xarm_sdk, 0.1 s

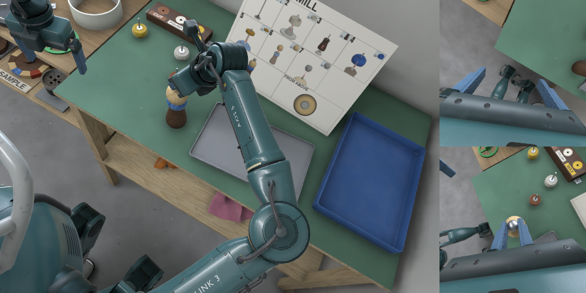R 523 23 181, 7 56 -83, 99 -12 0, 22. L 381 268 173, 0 0 -100, 42 -91 0, 110. Base. Camera 161 -258 762, 44 16 -88, 59 -79 15
right.set_servo_cartesian([523.3, 23.2, 181.4, -179.9, -34.2, 83.0])
right.set_gripper_position(167)
left.set_servo_cartesian([381.4, 267.8, 172.7, -180.0, 0.2, 24.9])
left.set_gripper_position(850)
base.move(0.0, 0.0, 0.0)

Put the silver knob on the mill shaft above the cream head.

right.set_servo_cartesian([524.2, 22.6, 178.4, -180.1, -33.9, 83.1])
right.set_gripper_position(120)
left.set_servo_cartesian([381.7, 267.9, 172.5, -180.0, 0.2, 24.9])
